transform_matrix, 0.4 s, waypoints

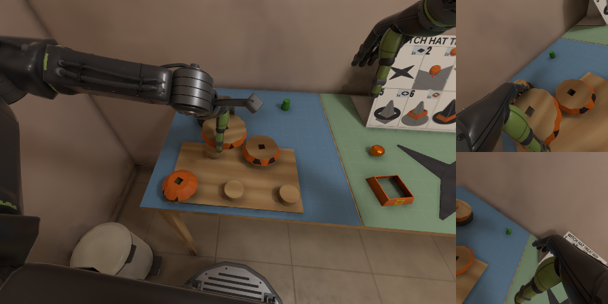R 511 -218 296, 0 0 -100, 100 0 0, 96, tips 15 -12 123, 21 106 124, 4 106 125, -13 107 122, -28 104 102. L 466 74 134, 2 -7 -100, -100 8 -3, 96, tips 16 18 120, 21 -112 121, 4 -113 122, -13 -108 121, -28 -103 102. Base. Camera 97 11 514, 61 9 -79, 15 -99 0
right matrix: -0.001 1.000 -0.002 0.511 1.000 0.001 0.001 -0.218 0.001 -0.002 -1.000 0.296; gripper: 0.096; thumb: 0.015 -0.012 0.123; index: 0.021 0.106 0.124; middle: 0.004 0.106 0.125; ring: -0.013 0.107 0.122; little: -0.028 0.104 0.102
left matrix: -0.079 -0.997 0.025 0.466 -0.995 0.077 -0.069 0.074 0.067 -0.030 -0.997 0.134; gripper: 0.096; thumb: 0.016 0.018 0.120; index: 0.021 -0.112 0.121; middle: 0.004 -0.113 0.122; ring: -0.013 -0.108 0.121; little: -0.028 -0.103 0.102
base: 0.000 0.000 0.000

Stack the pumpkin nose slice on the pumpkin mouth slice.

right matrix: -0.001 1.000 -0.002 0.511 1.000 0.001 0.000 -0.218 0.000 -0.002 -1.000 0.296
left matrix: -0.304 -0.953 0.013 0.560 -0.950 0.302 -0.076 0.108 0.069 -0.036 -0.997 0.161; thumb: 0.013 0.009 0.122; index: 0.021 -0.104 0.124; middle: 0.004 -0.107 0.124; ring: -0.013 -0.104 0.122
